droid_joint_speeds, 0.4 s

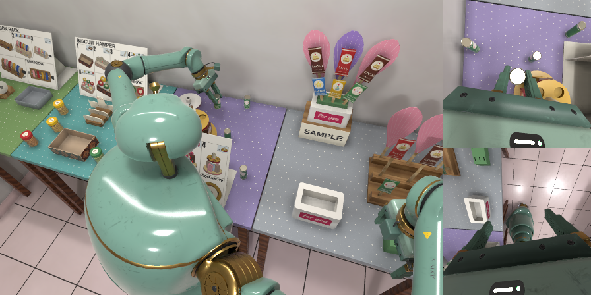R joints 143 69 -110 108 -118 133 -155, 412 -371 378, 0 0 -100, -58 -82 0, 110. L joints 103 84 -106 91 -83 74 -84, 471 454 174, 25 -44 -86, -88 -48 0, 30. Torso joints 294. Base. Camera 16 -371 1049, 29 53 -79, 83 -55 -6

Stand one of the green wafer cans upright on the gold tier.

[0.00, 0.00, 0.00, 0.00, 0.00, 0.00, 0.00, 0.00, 0.00, 0.50, 0.17, 0.16, -0.27, 0.78, -1.06, 0.82, 0.000, 0.000, 0.000, 0.000]
